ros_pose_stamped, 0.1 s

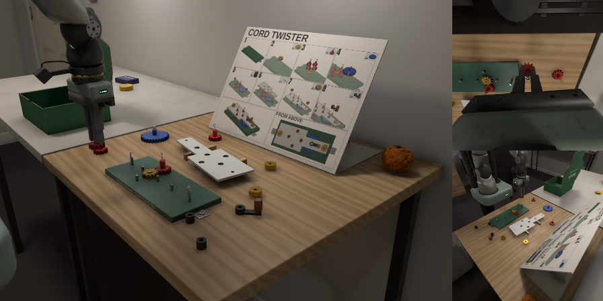R 363 93 80, 0 0 -100, -8 100 0, 11. Camera 49 -727 383, 59 72 -38, 77 -64 -2
pose: {position: {x: 0.3626, y: 0.0929, z: 0.0800}, orientation: {x: 0.041, y: -0.999, z: 0.001, w: 0.002}}
gripper: {position: 0.0107}

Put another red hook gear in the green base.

pose: {position: {x: 0.3774, y: 0.0484, z: 0.0784}, orientation: {x: 0.027, y: -1.000, z: 0.001, w: 0.002}}
gripper: {position: 0.0000}
